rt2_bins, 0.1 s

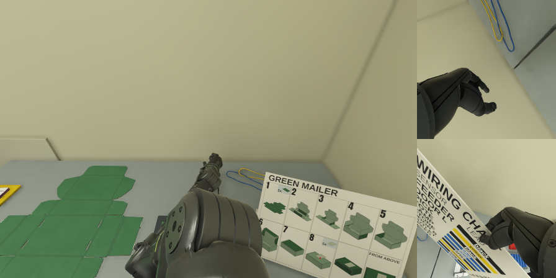R 289 -721 1405, -16 10 -98, 83 -52 -19, 0, tips 12 33 104, 17 43 105, 4 43 104, -11 41 102, -23 40 91. L 106 734 991, -43 82 -38, -89 -47 0, 14, tips 12 -21 104, 13 -58 105, 5 -36 62, -8 -34 56, -18 -33 50. Base. Head 86 34. Camera 61 92 1562, 6 82 -57, 100 -7 0

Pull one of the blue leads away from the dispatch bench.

0 127 127 128 128 128 128 255 128 128 128 128 128 128 128 128 128 128 128 128 128 128 128 128 127 128 128 128 128 212 128 128 128 128 128 128 128 128 128 128 128 128 128 128 128 128 128 128 128 128
